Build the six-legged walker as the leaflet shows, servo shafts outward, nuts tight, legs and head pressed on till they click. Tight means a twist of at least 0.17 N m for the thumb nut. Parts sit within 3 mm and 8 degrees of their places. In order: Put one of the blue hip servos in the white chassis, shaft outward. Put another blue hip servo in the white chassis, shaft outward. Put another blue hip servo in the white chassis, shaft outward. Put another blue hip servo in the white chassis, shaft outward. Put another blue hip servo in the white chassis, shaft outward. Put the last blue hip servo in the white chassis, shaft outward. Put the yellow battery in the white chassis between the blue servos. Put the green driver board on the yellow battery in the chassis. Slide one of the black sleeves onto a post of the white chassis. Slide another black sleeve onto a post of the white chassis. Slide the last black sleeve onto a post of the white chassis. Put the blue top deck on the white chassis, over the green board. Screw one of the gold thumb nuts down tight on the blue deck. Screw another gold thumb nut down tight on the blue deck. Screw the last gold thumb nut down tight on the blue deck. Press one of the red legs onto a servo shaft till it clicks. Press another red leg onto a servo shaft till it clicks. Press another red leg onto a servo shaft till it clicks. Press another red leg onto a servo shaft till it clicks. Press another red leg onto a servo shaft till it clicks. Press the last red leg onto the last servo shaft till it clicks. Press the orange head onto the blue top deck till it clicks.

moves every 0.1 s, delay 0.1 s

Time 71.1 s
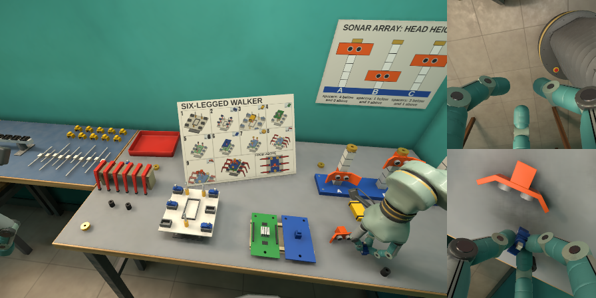C539 R585635319501600502599500484008t500485647i507508645m493508645e634555275 L410578287500600500597500522030t500523647i520489647m480489647e358537243 E487538

R421487496502535502500
R422488500502535502500
R422488505502535502500e446495571
R422488510502536502500
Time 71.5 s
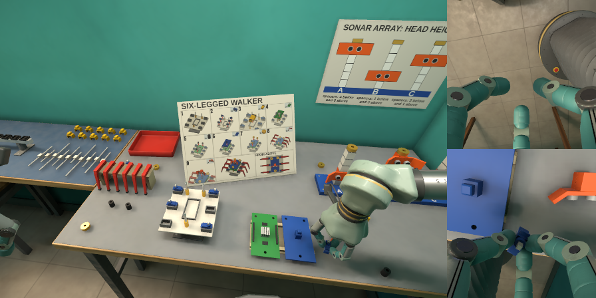C539 R559631318501600504585501448008t500485647i507508645m493508645e621553298 L410578287500600500597500522030t500523647i520489647m480489647e358537243 E487538

R423488514502536502500
R424487518502536502500
R426488522502535502500
R427488526502534503500
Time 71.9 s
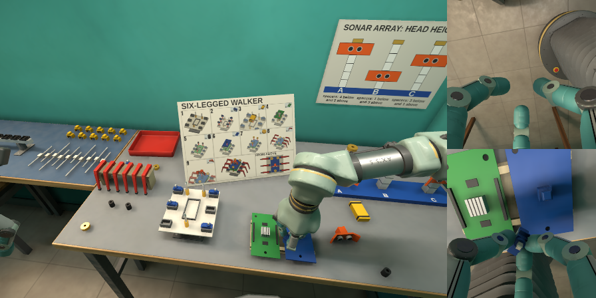C539 R535628323501600506558504419008t500485647i507508645m493508645e599553317 L410578287500600500597500522030t500523647i520489647m480489647e358537243 E487538

R428488530502534503500
R429488532502533503500
R430488534502533503500
R433491532502531503500
